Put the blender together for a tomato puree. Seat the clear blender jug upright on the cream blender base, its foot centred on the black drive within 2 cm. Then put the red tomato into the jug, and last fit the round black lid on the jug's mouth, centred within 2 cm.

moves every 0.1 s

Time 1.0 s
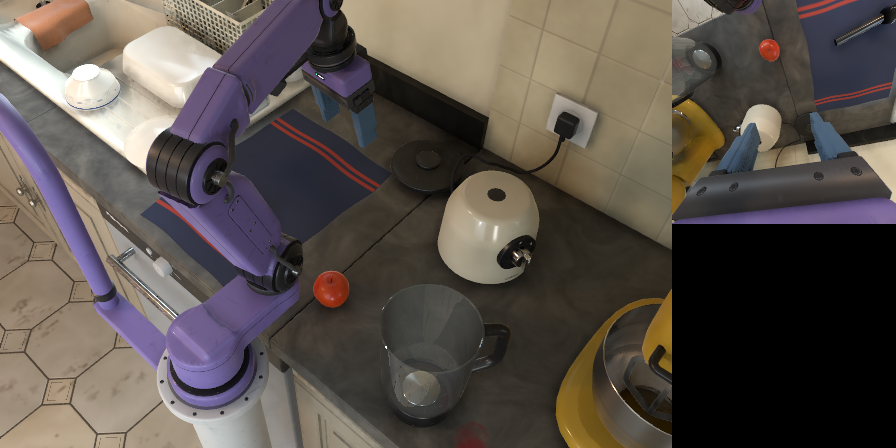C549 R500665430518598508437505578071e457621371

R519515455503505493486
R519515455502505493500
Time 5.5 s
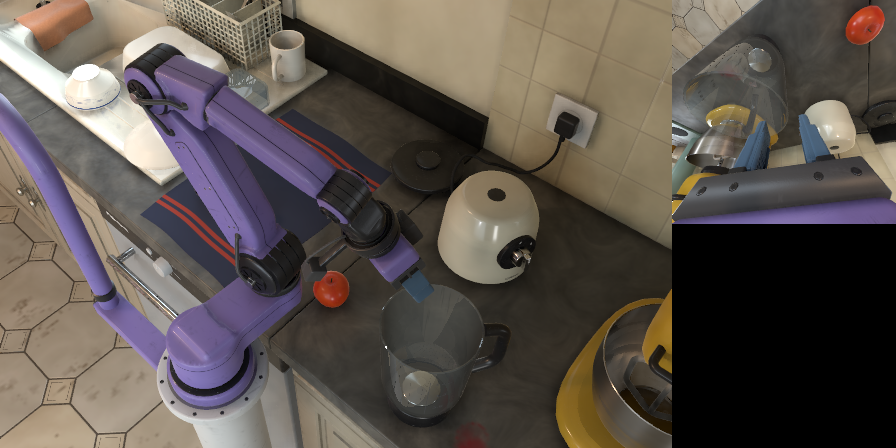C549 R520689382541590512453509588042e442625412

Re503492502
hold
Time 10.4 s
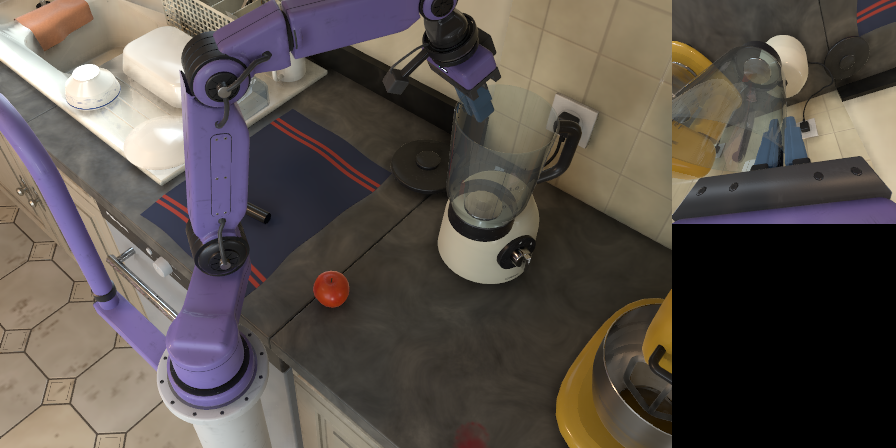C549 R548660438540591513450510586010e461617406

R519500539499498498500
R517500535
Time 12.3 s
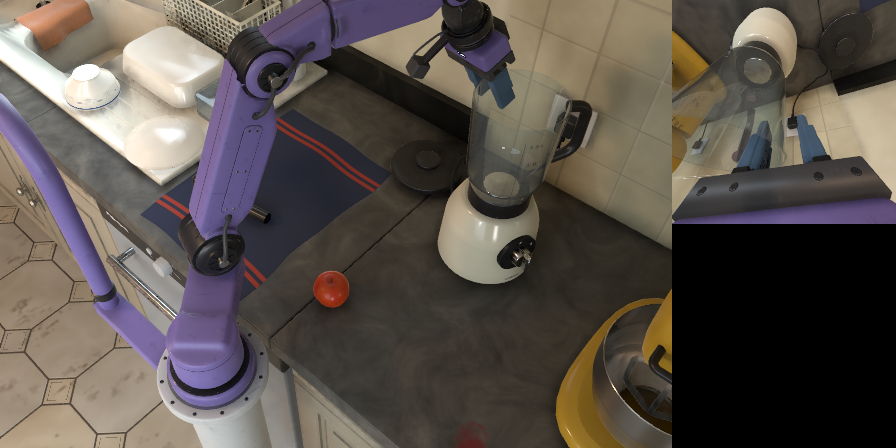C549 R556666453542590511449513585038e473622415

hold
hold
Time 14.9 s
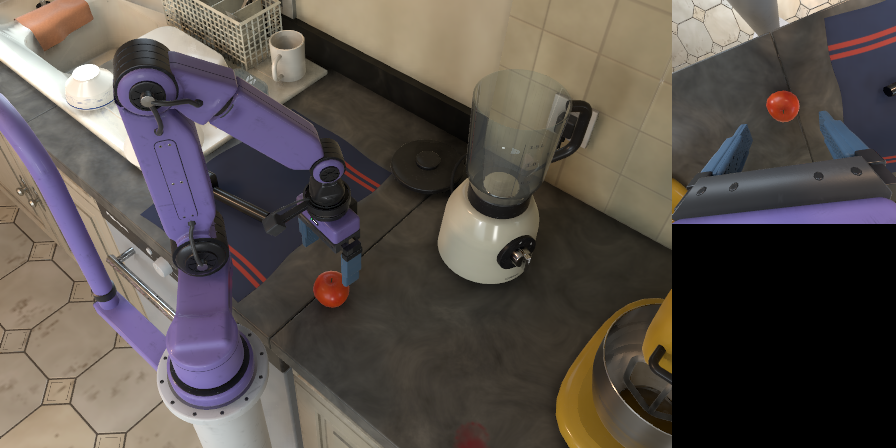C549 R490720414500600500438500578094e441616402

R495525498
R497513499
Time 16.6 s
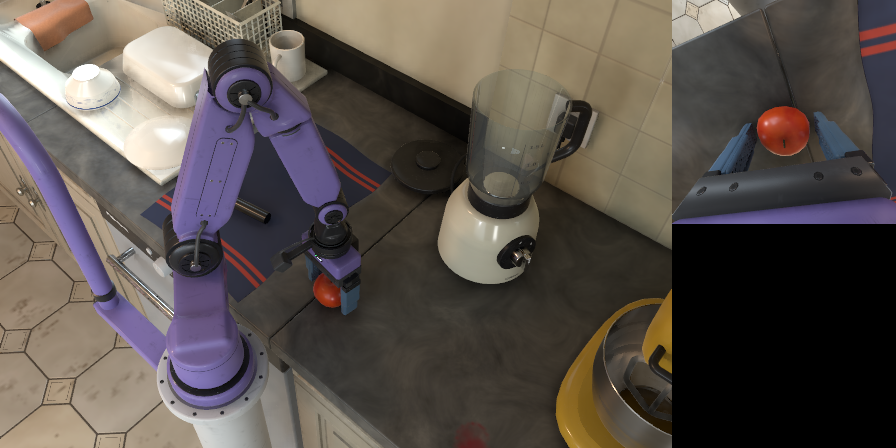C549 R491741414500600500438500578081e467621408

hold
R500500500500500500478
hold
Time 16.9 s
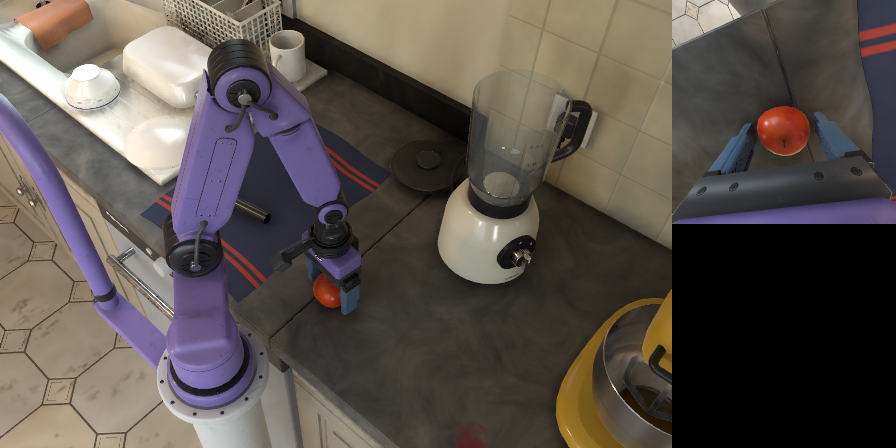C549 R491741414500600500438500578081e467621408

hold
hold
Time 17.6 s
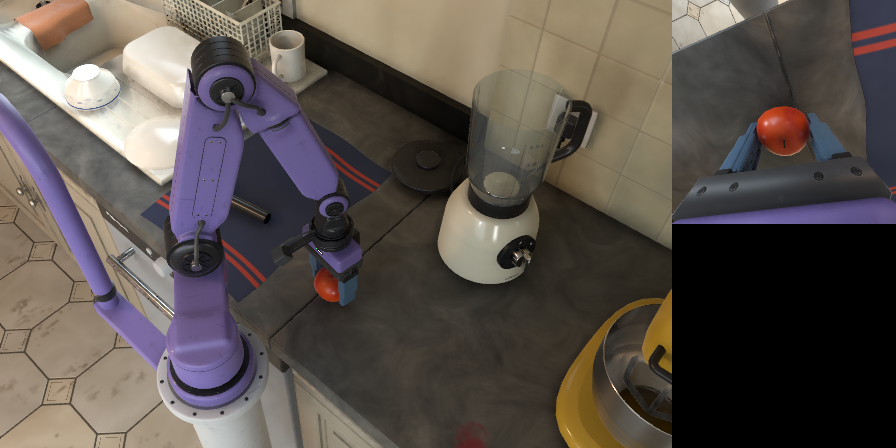C549 R492735414500600500438500578064e460619407

R507454502
R508450503
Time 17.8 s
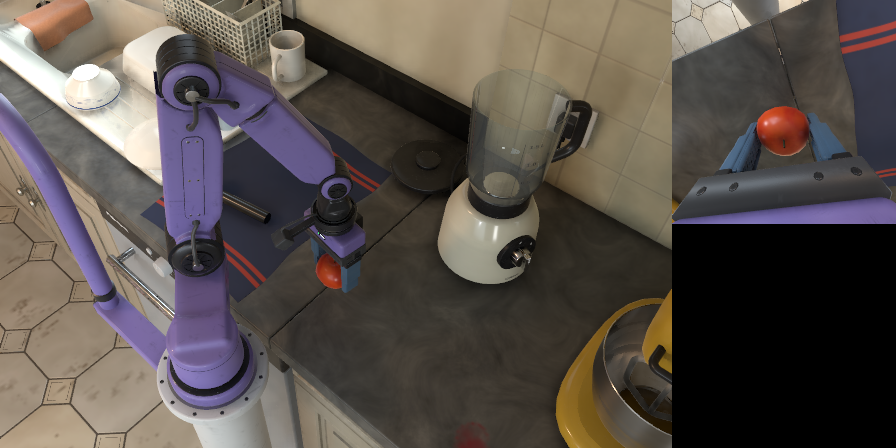C549 R493725414500600500438500578064e450617404

R510449504
R512449504500500500500
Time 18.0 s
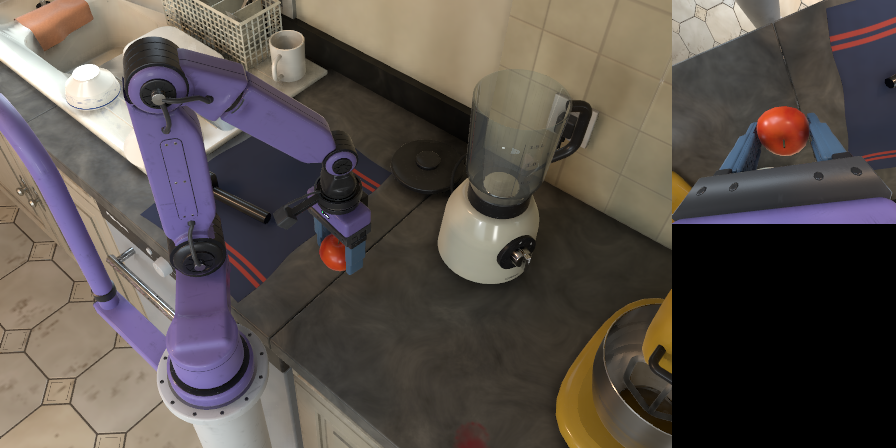C549 R495713415500600500438500578064e443616403

R514450504
R516451505
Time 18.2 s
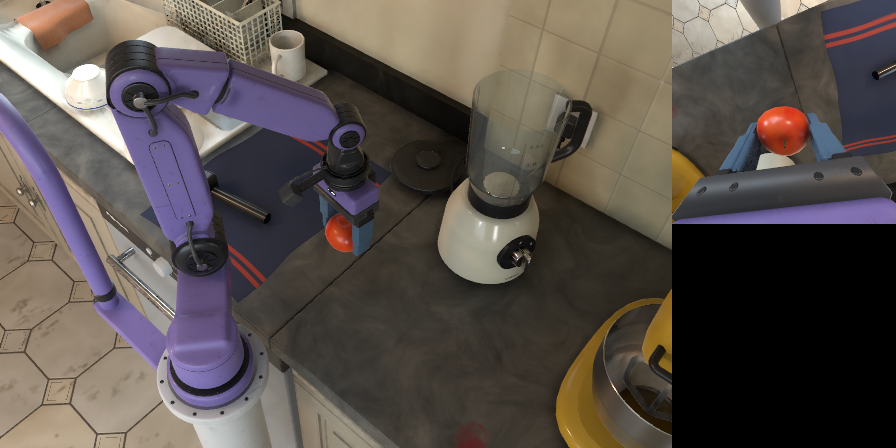C549 R498702416500600500438500578064e439616401

R518452506
R519452507
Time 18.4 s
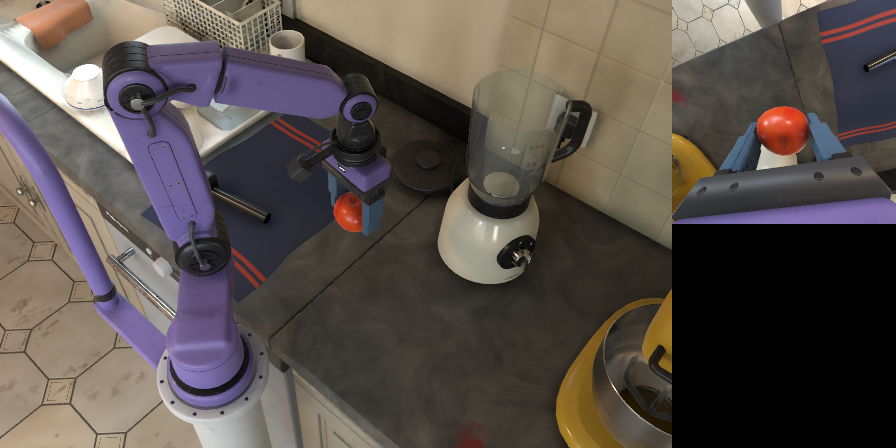C549 R502692417500600500438500578064e439616401

R521452507
R522452507
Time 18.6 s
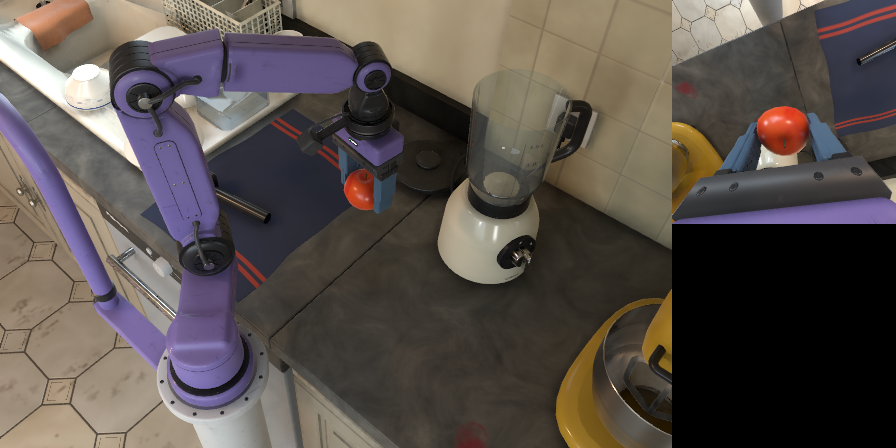C549 R506681419500600500438500578064e441616402

R522453507
R522453508
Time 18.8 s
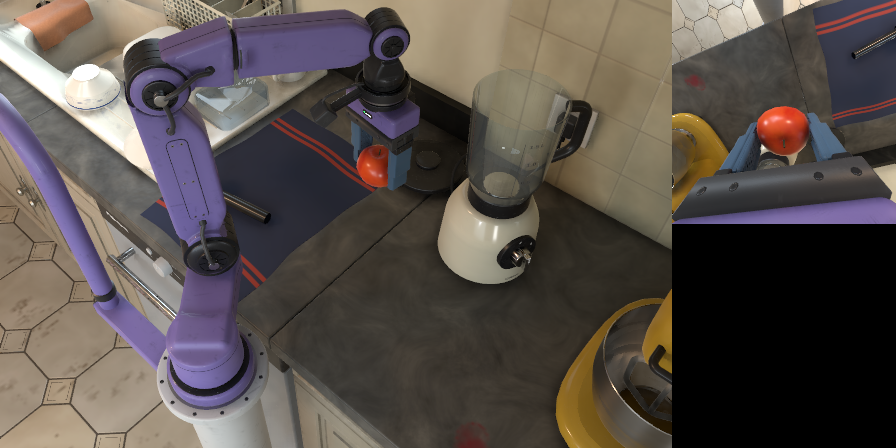C549 R511670420500600500438500578064e446616402

R523454508
R528457509502501498500
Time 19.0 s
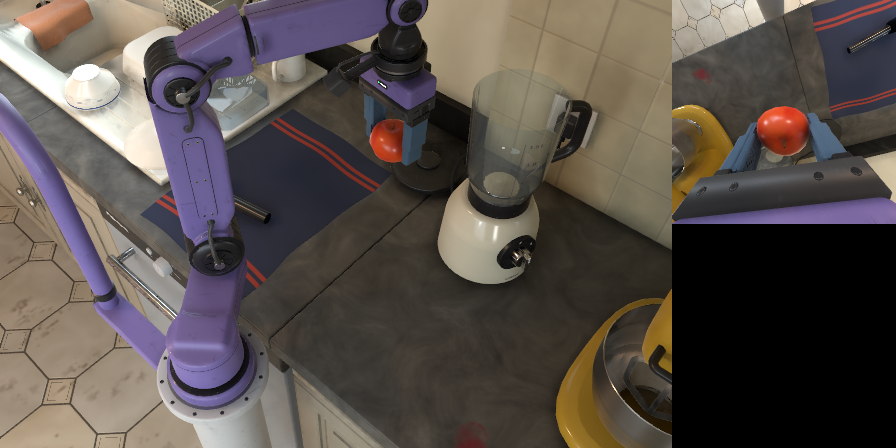C549 R516660422500600500438500578064e452616403

R534462512503502496500e536504511
R541471515505502493500
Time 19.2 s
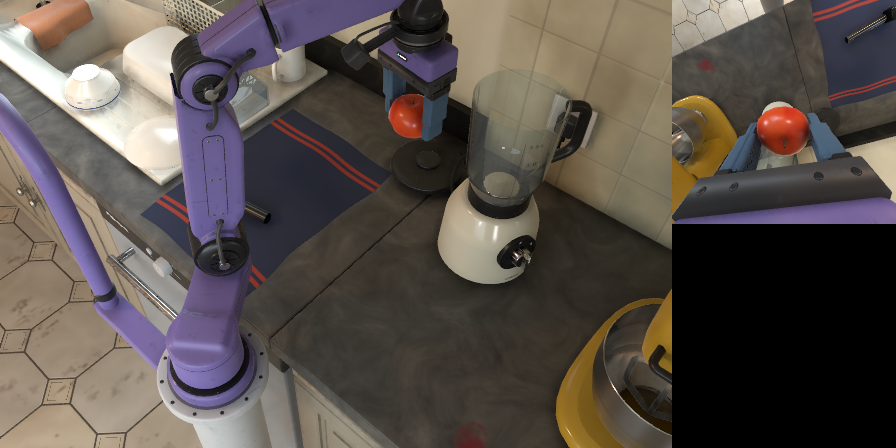C549 R523651424503600502439500579064e460617405

R548481517507503491500
R553491518508504489500
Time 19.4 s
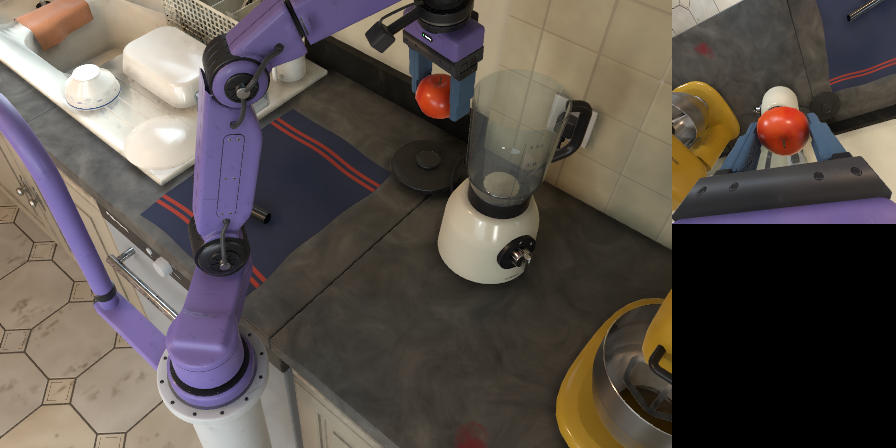C549 R533646428509599506441500580064e469618407

R554498519509505487500
R552502519509505487500
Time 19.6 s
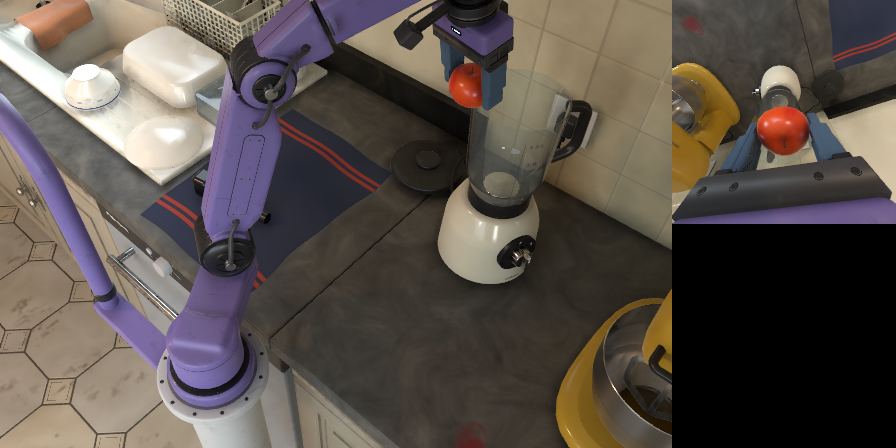C549 R544646432519597512444501583064e475620408

R549503518509505487500
R540503514507504489500
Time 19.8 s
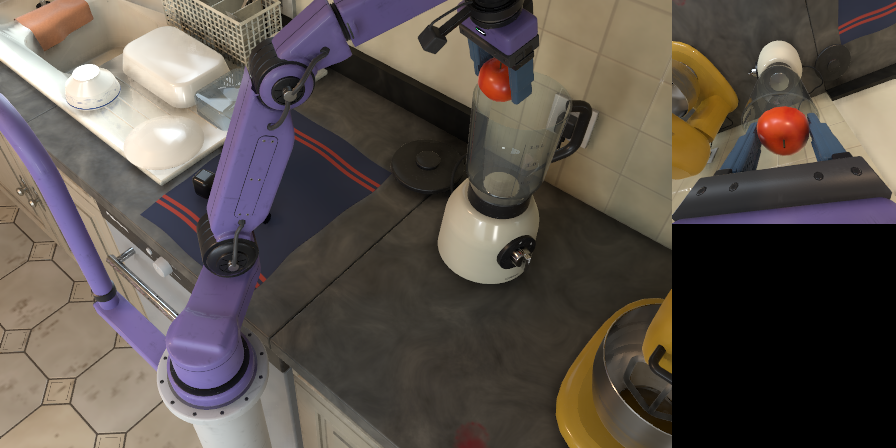C549 R555647435528594517447500585064e480621409

R528502509505503493500
R515501505503502496500
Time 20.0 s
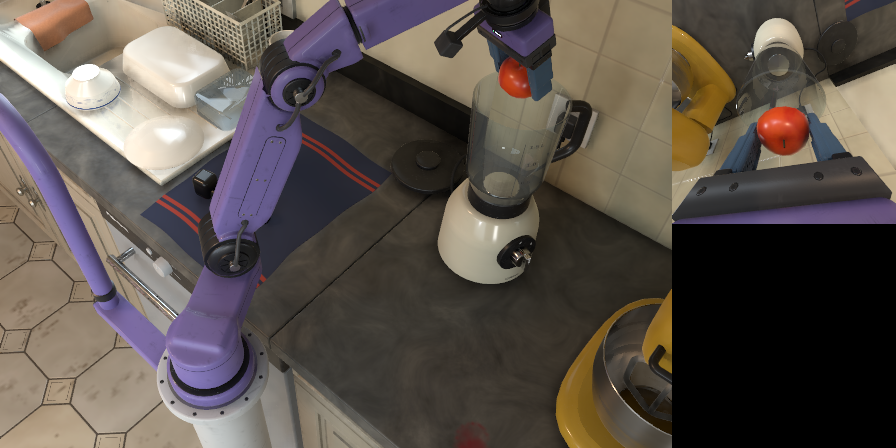C549 R561647437534592520449500586064e483622410

hold
hold
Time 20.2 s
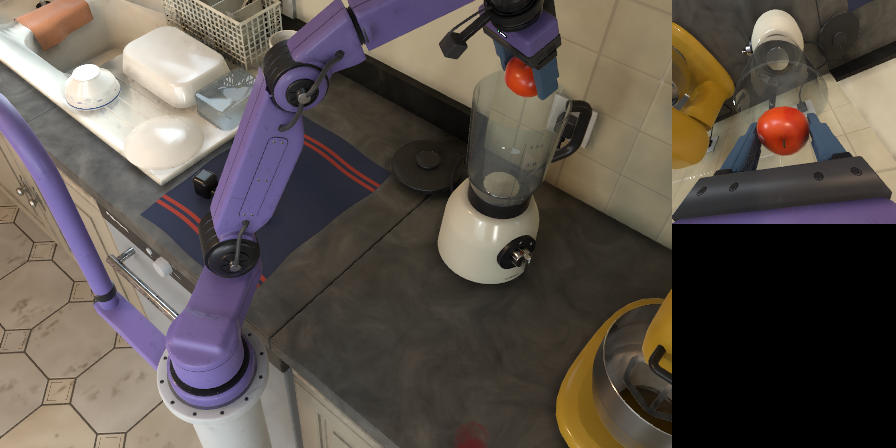C549 R562647438535591521449500586064e483622410

hold
R501512501498500502500
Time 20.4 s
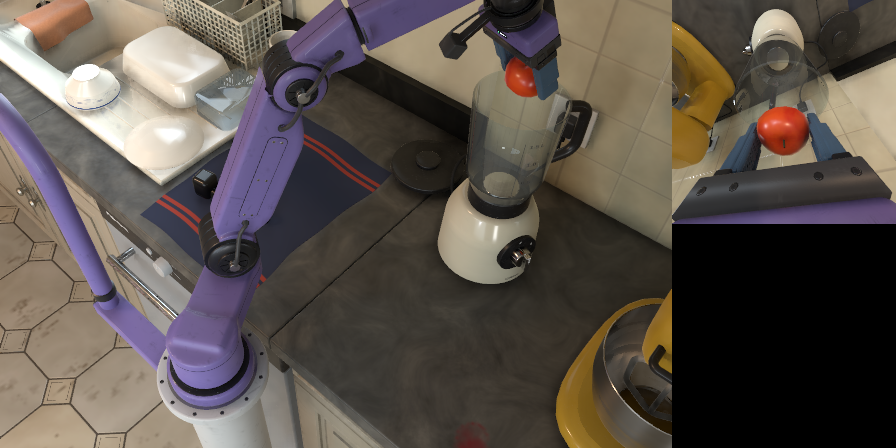C549 R562647438535591521449500586064e483622410

R501524502497500505500
R501531502497499506500
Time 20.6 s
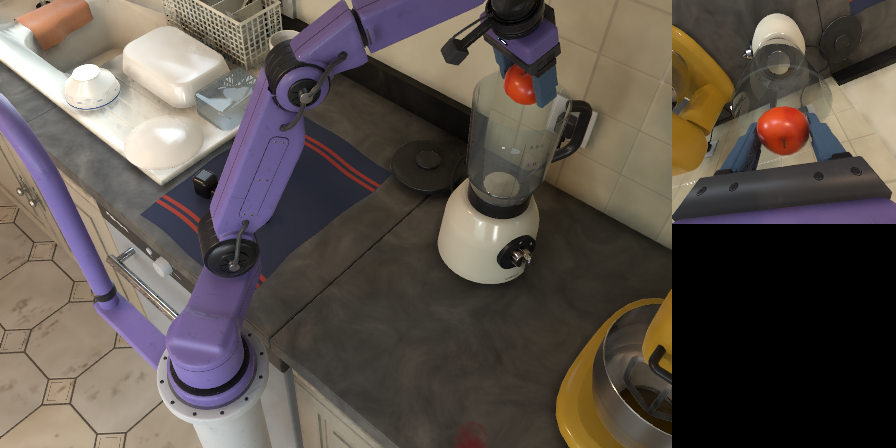C549 R563652438532593519449500586064e484623410

R501533502496499506500e507508506
R500533501495500508500
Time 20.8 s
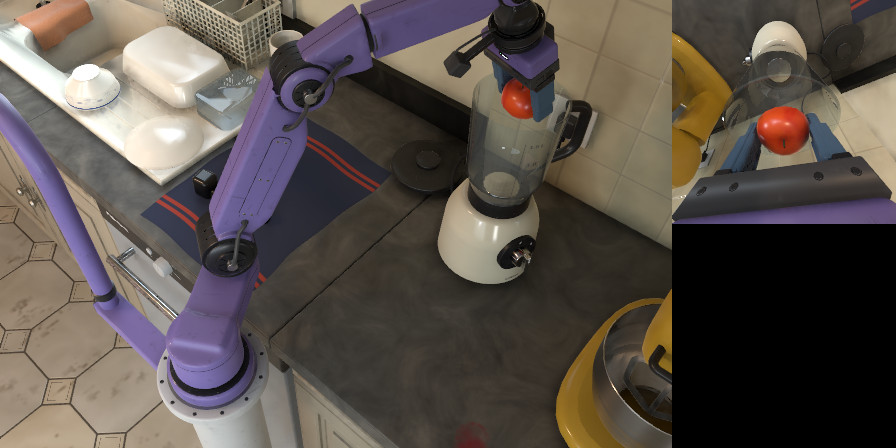C549 R563660439527595516448500586064e485624411

R499532499495500508500
R499529498496500507500
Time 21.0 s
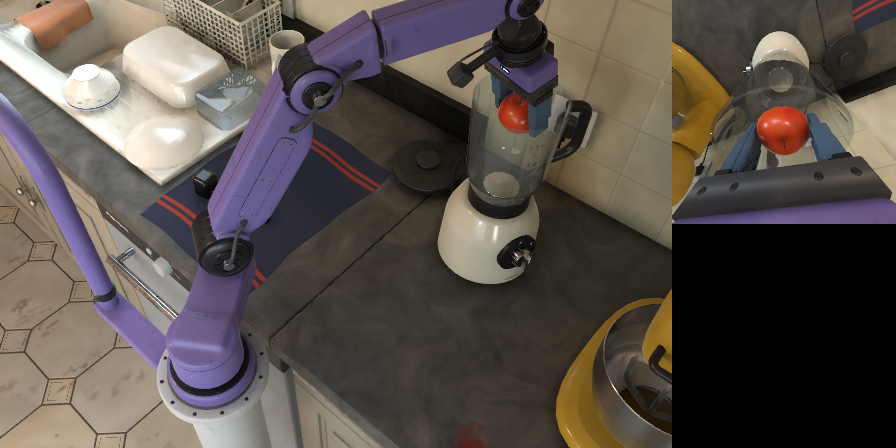C549 R563667438521597513449500586064e488626413

R498527499496500507500
R498525499496500506500
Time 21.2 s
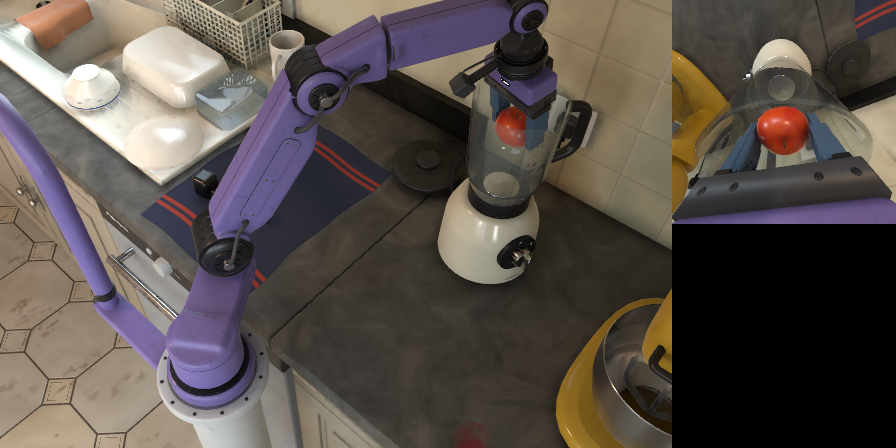C549 R563673438516598510449500586064e490627413

R499524499497500504500
R499521500498500503500
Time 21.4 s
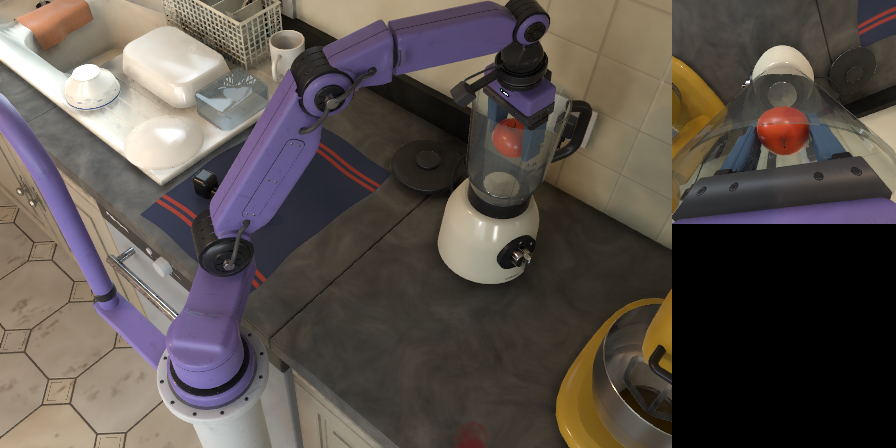C549 R562679438513599507449500586064e491628414

R499519500499500503500
R499517500499500502500
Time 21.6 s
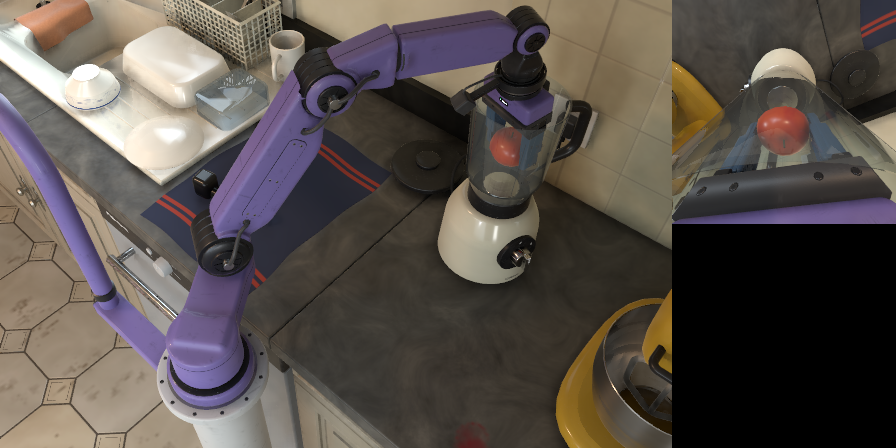C549 R562683438510599506449500586064e492629415

R500516500499500501500
R500509500499500501500
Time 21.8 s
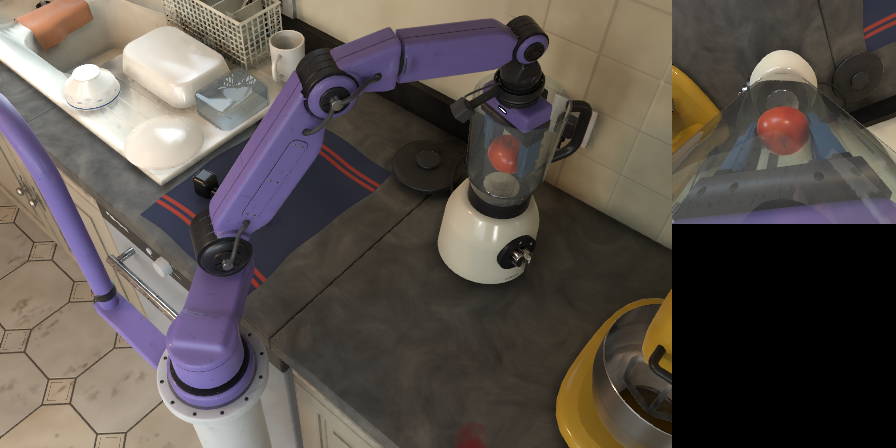C549 R562687438510599506448500586064e492630415

hold
hold
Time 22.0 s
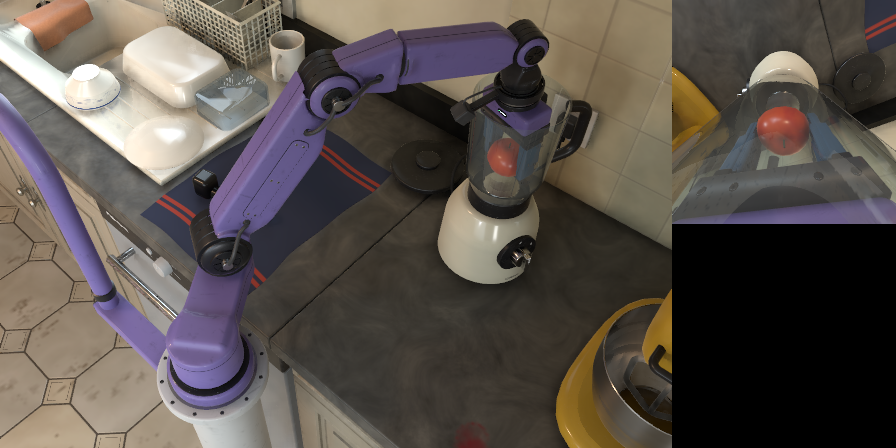C549 R562687438509599505449500586064e492630415

R500500499500500500514
R500500499500500500511
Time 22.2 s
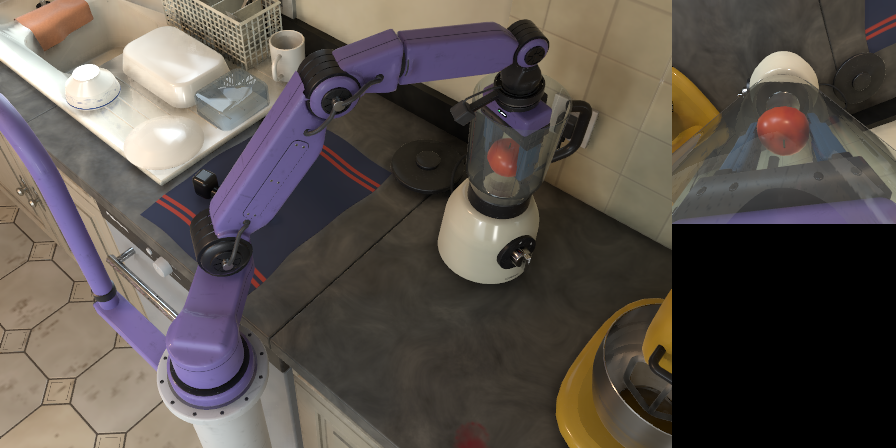C549 R562687438509599505449500586064e492630415

hold
hold
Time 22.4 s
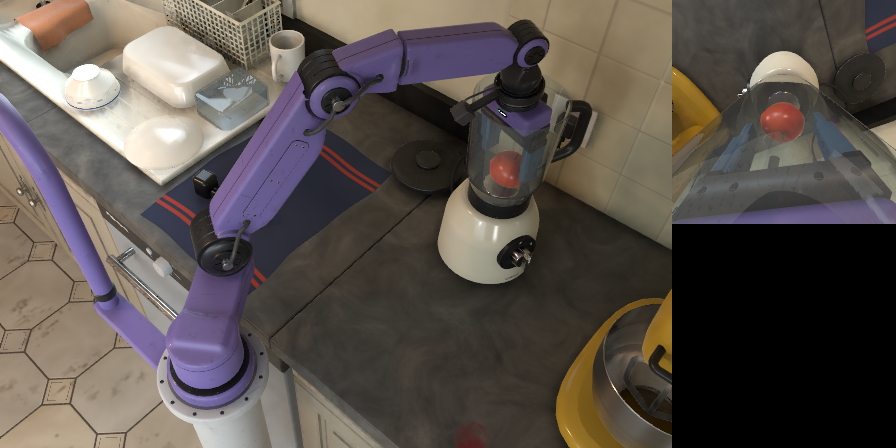C549 R562687438509599505449500586078e492630415

hold
hold
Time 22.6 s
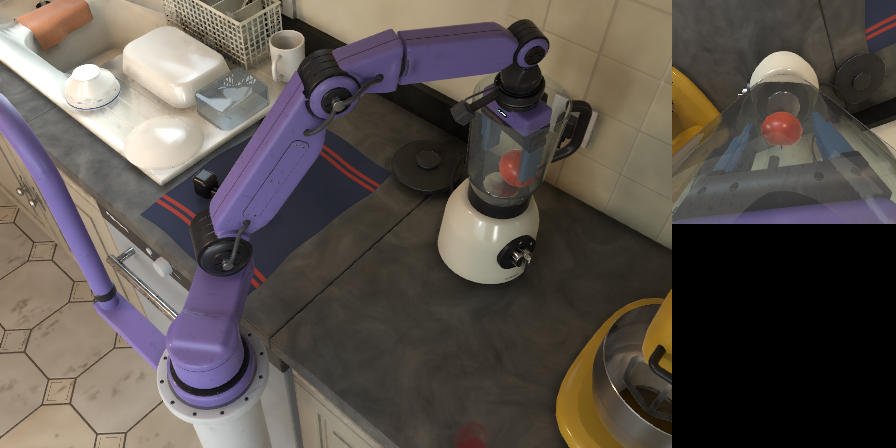C549 R562687438509599505449500586075e492630415

hold
hold
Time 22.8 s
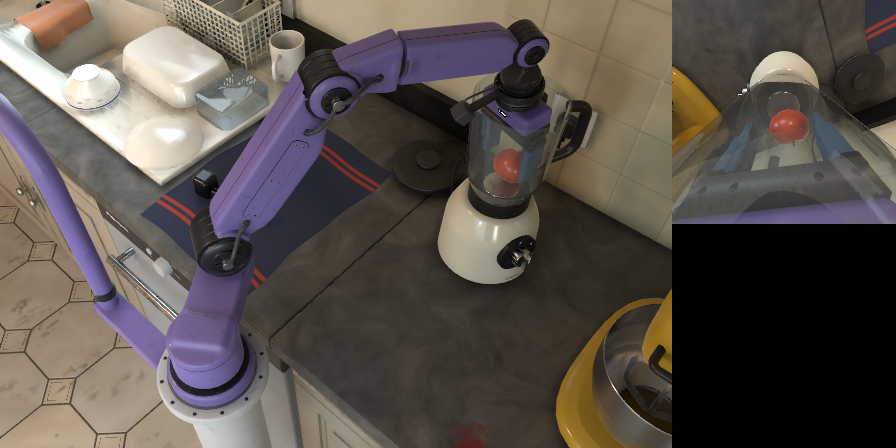C549 R562687438509599505449500586075e492630415

hold
R500490501501500499500
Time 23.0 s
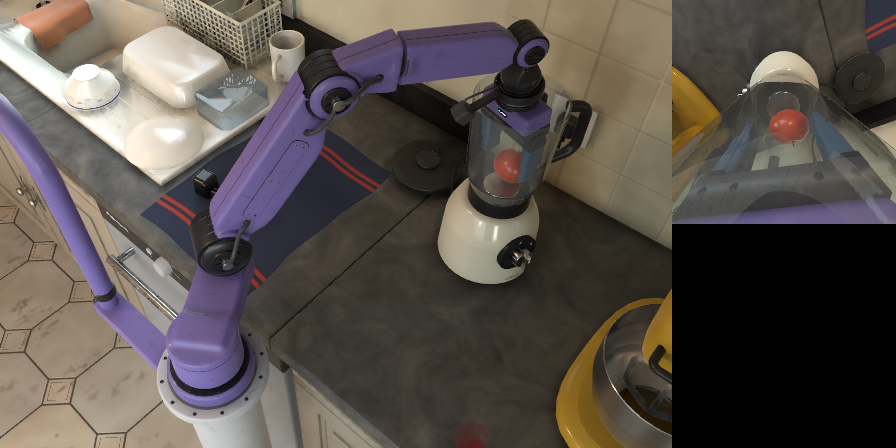C549 R562687438509599505449500586075e492630415

R501479501502500498500
R501473500502500497500
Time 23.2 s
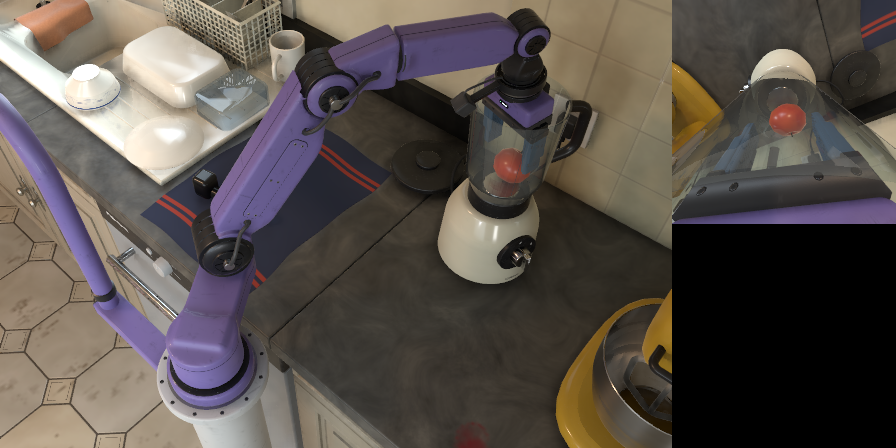C549 R562681438511599507449500586075e492629414

R501470501503500495500
R501467501504500493500
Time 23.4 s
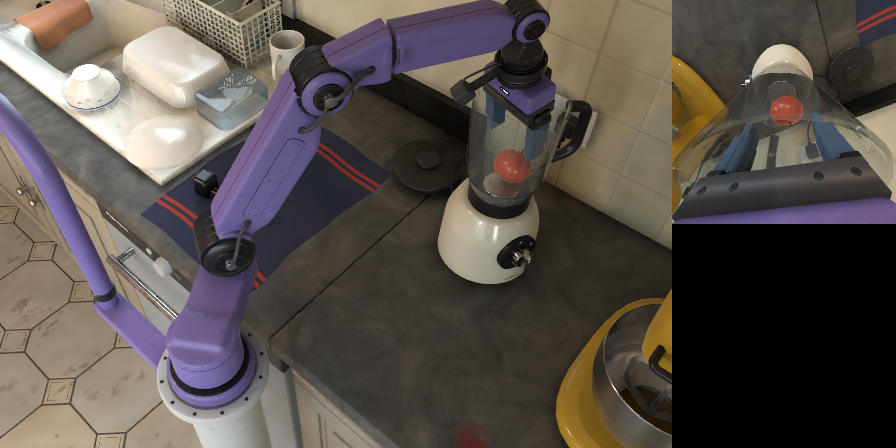C549 R562674438515598509449500586075e490627414

R502464501505500492500
R502460501506500491500
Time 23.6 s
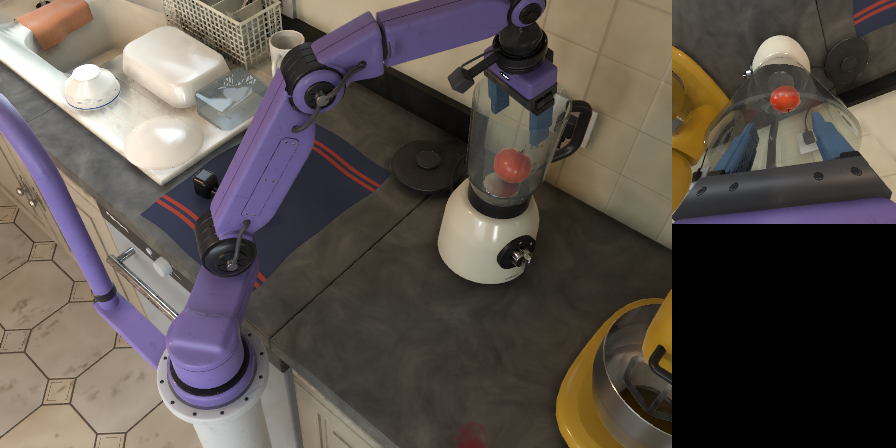C549 R563666439522597513449500586075e488626412

R500458501506500490500
R496458504505500490500e487495498
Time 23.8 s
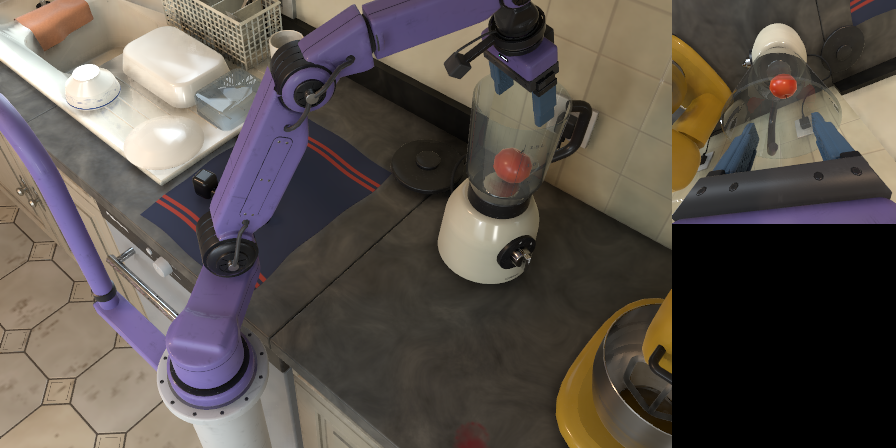C549 R563657439529594517449500586075e485624411

R492461511505500492500
R484475525503500495500
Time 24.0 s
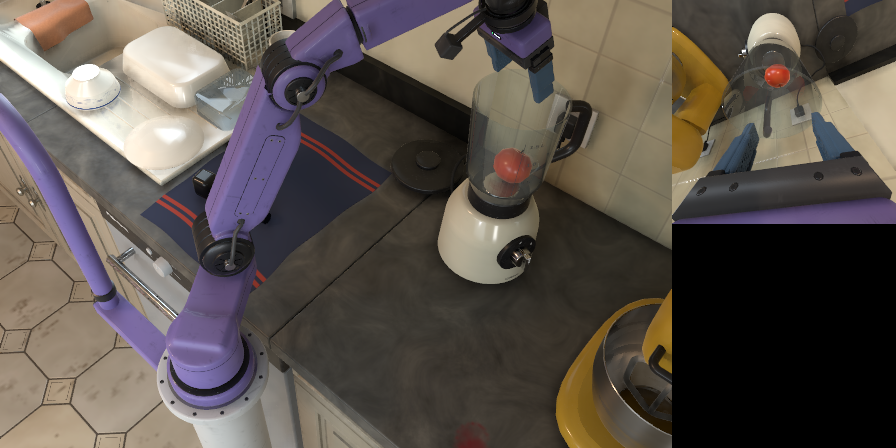C549 R560649442534592520449500586075e482623411

R478490539
R475497546
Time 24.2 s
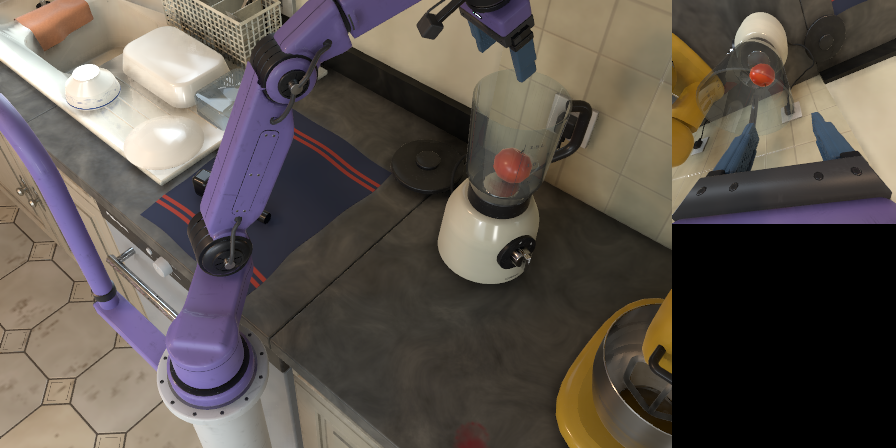C549 R555647452535591521449501586075e479623414

R475500546
R475502547501500500500
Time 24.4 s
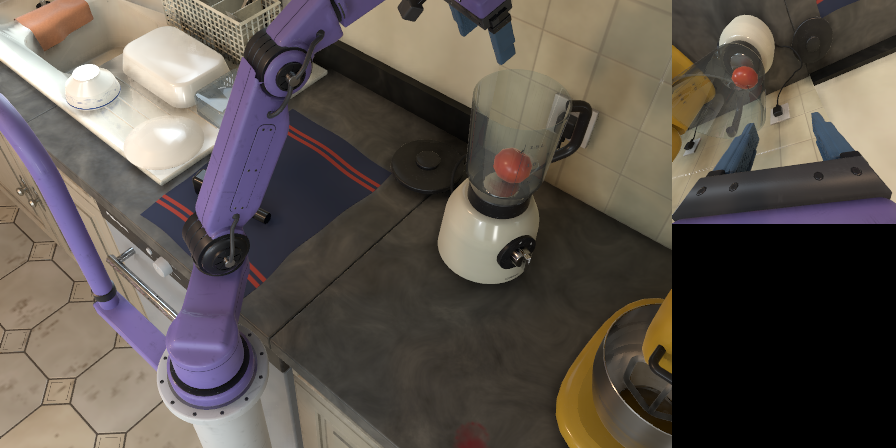C549 R550647462535591520449501586075e477623418

R476508546501499500500
R480519541501498499500
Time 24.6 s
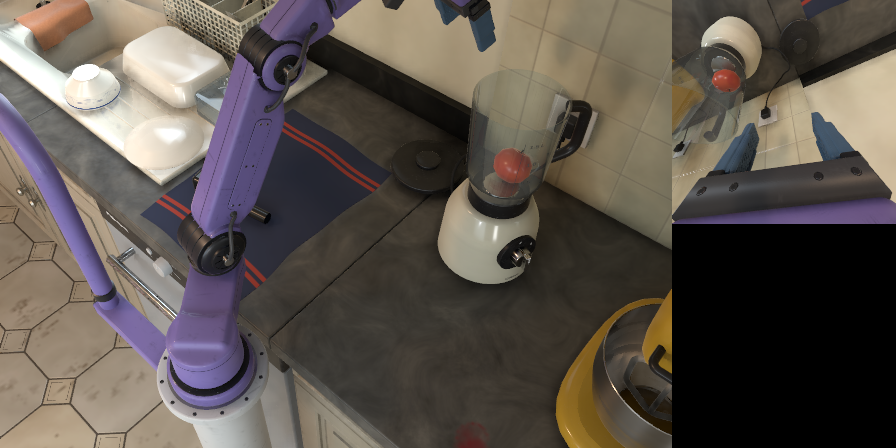C549 R545650472535591521448500585075e475624422

R484531536501497499500
R490541526501496498500
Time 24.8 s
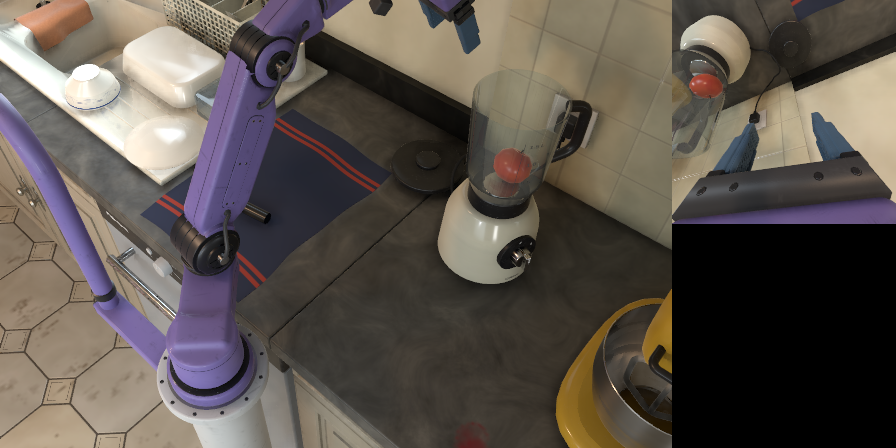C549 R542658479536591523446500584075e472625424

R495547517502495498500
R498550511502495498500
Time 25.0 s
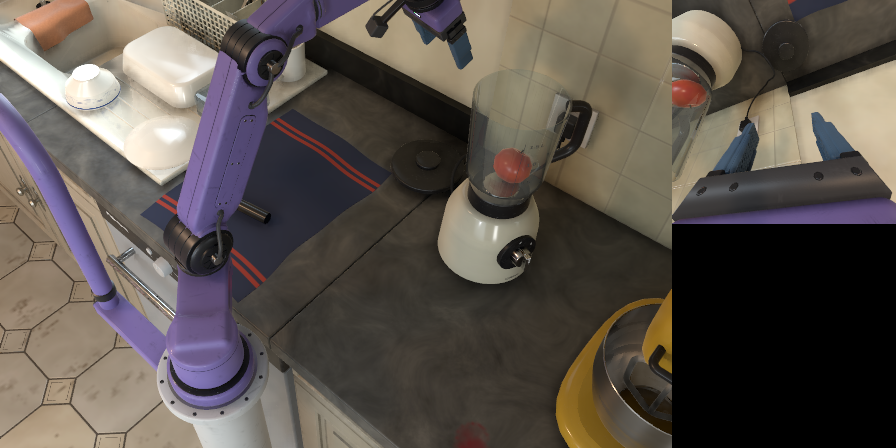C549 R541669483536590525443500582075e470625425

R500551508502495498500
R500551508502495498500
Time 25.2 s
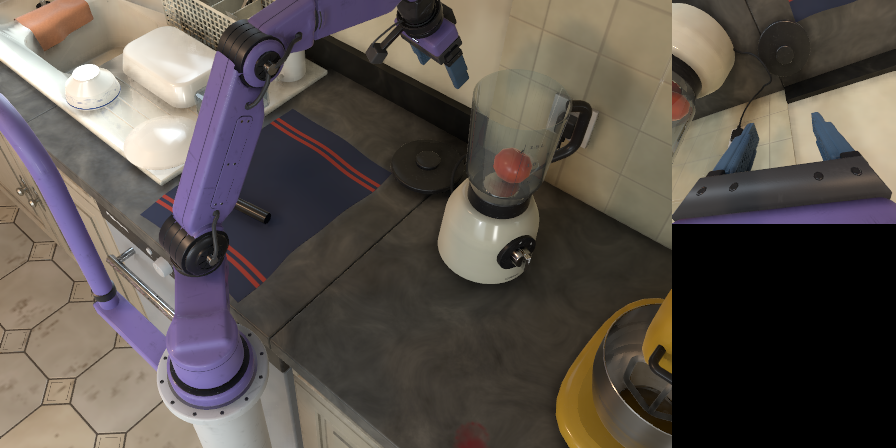C549 R541680484537589528440500580075e469625425

R500551507502495498500
R500550507501496498500
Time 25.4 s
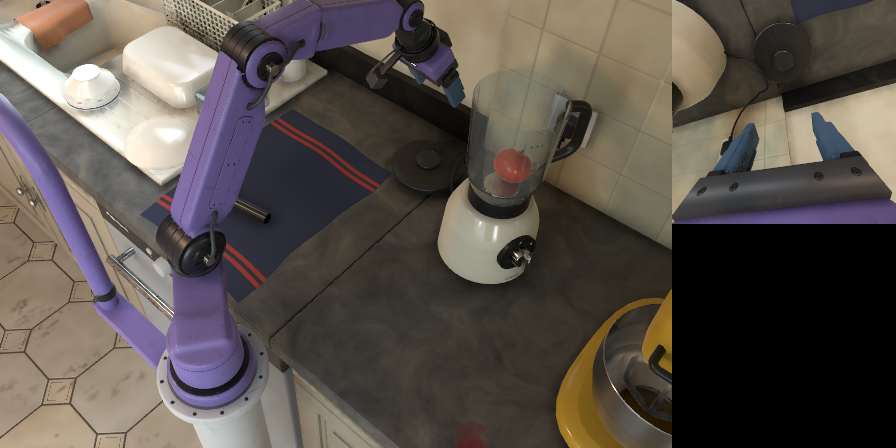C549 R541691486537588530437500577075e469626426

R500547507501497498500
R499546507501497498500
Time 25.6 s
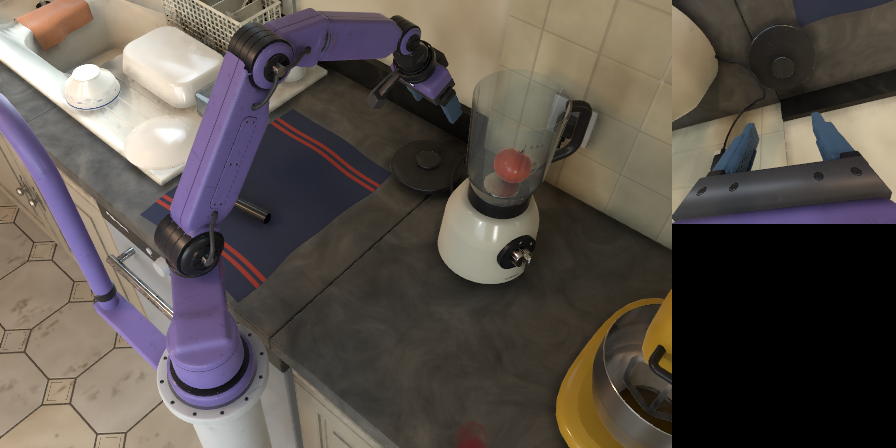C549 R541702488537587532435500576075e471628428

R499545505501498499500e513508510
R499544504e515508511
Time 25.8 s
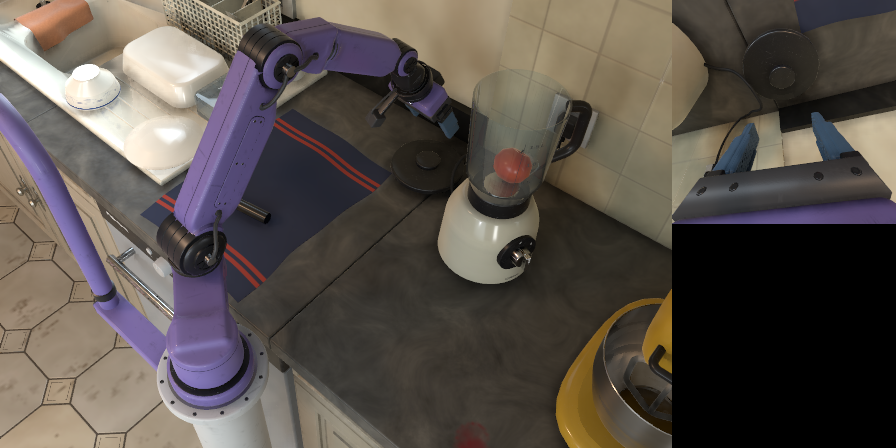C549 R541712489538587533434500575075e474630430

R498541504500499500500
R498533504
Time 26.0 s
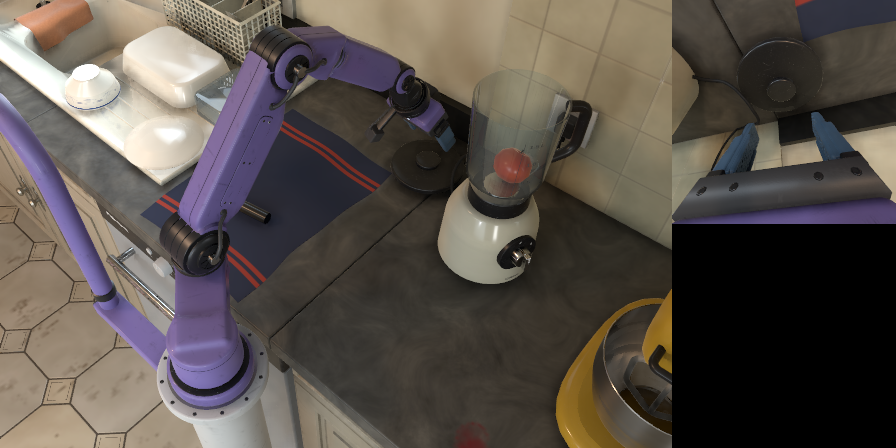C549 R540721490537587533433500575075e477633433

R499524502
R499513501
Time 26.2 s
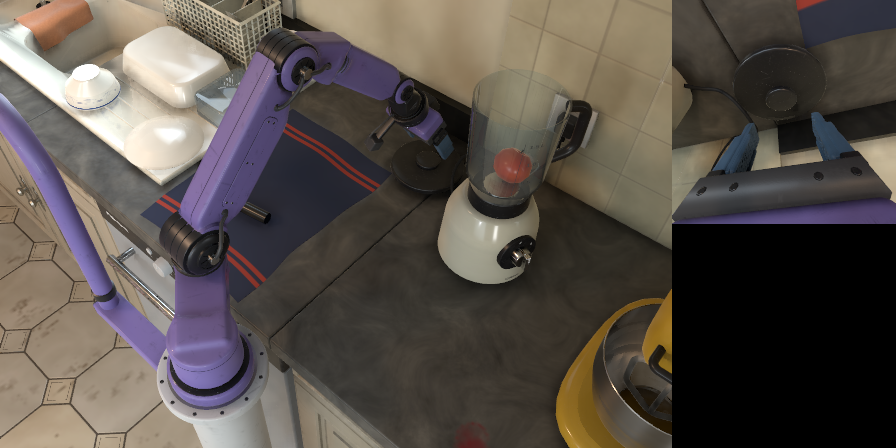C549 R540725490537587533433500575075e478635435

hold
hold
hold
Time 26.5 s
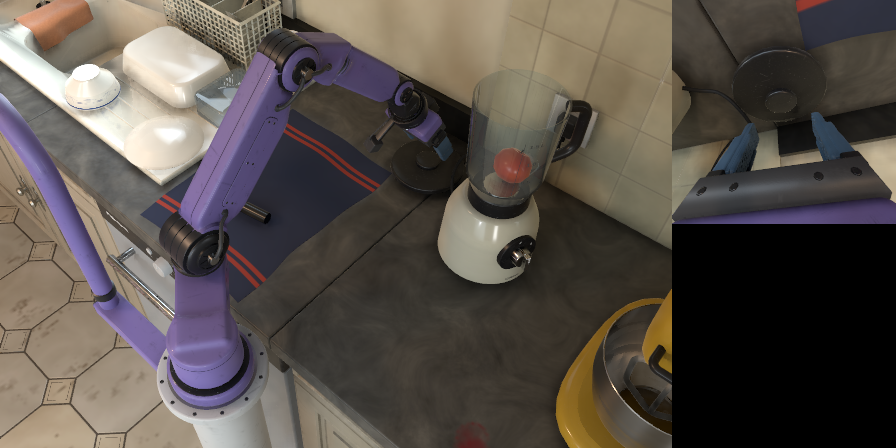C549 R540725490537587533433500575075e479635435

R503507502
R505515505500500500492
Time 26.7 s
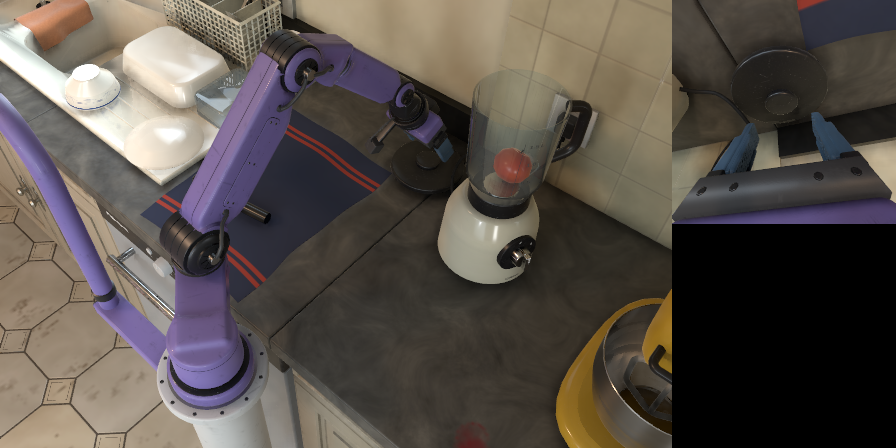C549 R541728491537587533433500575075e479636436

R503517504
R501516501
